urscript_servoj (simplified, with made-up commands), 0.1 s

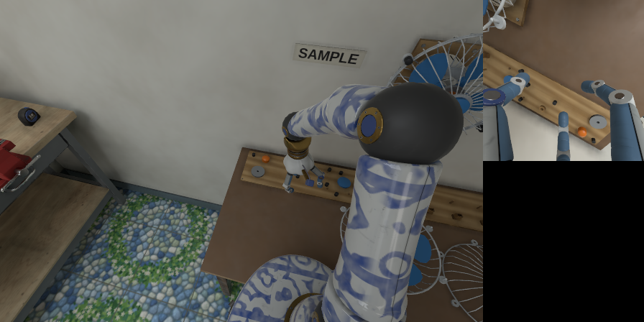R joints -6 27 13 112 -25 48 -47, 467 70 912, 2 -22 -97, 11 97 -22, 81, tips 0 -66 147, 35 20 147, -35 20 147. Torso joints 529. Base. Camera 14 168 1547, 61 14 -78, 23 -97 0
servoj([-0.1114, 0.4663, 0.2303, 1.9628, -0.4407, 0.8310, -0.8287])
rq_move(109)
set_thumb([0.000, -0.066, 0.147])
set_index([0.035, 0.020, 0.147])
set_middle([-0.035, 0.020, 0.147])
set_torso([0.529])
set_base([0.000, 0.000, 0.0000])

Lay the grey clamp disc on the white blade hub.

servoj([-0.1607, 0.6088, 0.2297, 1.8243, -0.4028, 0.8026, -0.7218])
rq_move(125)
set_thumb([0.000, -0.049, 0.147])
set_middle([-0.035, 0.020, 0.146])
